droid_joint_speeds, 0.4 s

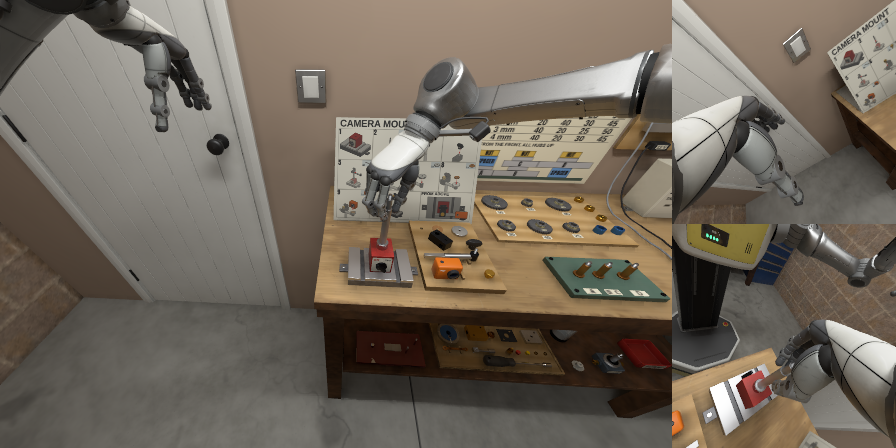R joints 109 55 -110 87 -23 69 85, 556 -80 179, 1 0 -100, -57 82 -1, 22, tips 15 31 134, 26 69 135, 7 69 135, -11 43 70. L joints 75 68 -24 119 80 -110 58, 586 292 354, 0 0 -100, -100 0 0, 104, tips 9 10 133, 25 -112 135, 7 -113 135, -11 -113 131. Torso joints 646. Base. Camera 141 5 484, 77 4 -64, 5 -100 0

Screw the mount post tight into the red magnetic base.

[0.00, -0.55, 0.10, -0.61, -0.40, 1.24, -1.60, 0.79, 0.000, 0.000, 0.000, 0.000, 0.000, 0.000, 0.000, 0.000, 0.000, 0.000, 0.000, 0.000, 0.00, 0.00, 0.00, 0.00, 0.00, 0.00, 0.00, 0.00, 0.000, 0.000, 0.000, 0.000, 0.000, 0.000, 0.000, 0.000, 0.000, 0.000, 0.000, 0.000, 0.000, 0.000, 0.000, 0.000]
